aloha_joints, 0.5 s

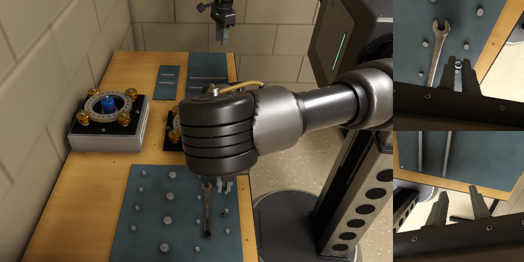R joints 118 58 -121 127 -76 7 -54, 409 -382 160, 0 0 -100, 50 -87 0, 36. L joints 99 33 -123 133 -64 -14 103, 374 241 53, 1 0 -100, -99 -16 -1, 12. Torso joints 730. Base. Camera 399 752 727, 7 -73 -68, -100 -10 0
[1.730, 0.584, -2.154, 2.322, -1.111, -0.236, 1.804, 0.11, 2.052, 1.021, -2.114, 2.215, -1.321, 0.123, -0.948, 0.32, 0.730, 0.000, 0.000, 0.000]

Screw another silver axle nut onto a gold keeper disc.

[1.750, 0.415, -2.063, 2.161, -1.127, -0.094, 2.085, 0.00, 2.051, 1.022, -2.114, 2.215, -1.320, 0.122, -0.950, 0.32, 0.730, 0.000, 0.000, 0.000]
